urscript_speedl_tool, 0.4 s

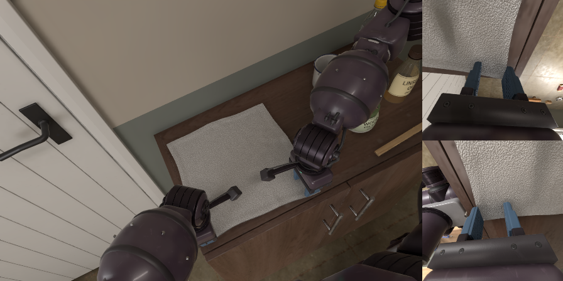R 121 683 302, 0 100 -1, -36 1 93, 40. L -136 682 196, 0 100 0, 35 0 -94, 40. Camera 707, -14 82 55, 99 17 0

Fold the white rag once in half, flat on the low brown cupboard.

speedl(in_tool([0.000, 0.000, 0.024, 0.00, 0.00, 0.00]), a=5) # right
rq_move(147) # right
speedl(in_tool([0.000, 0.000, 0.024, 0.00, 0.00, 0.00]), a=5) # left
rq_move(147) # left
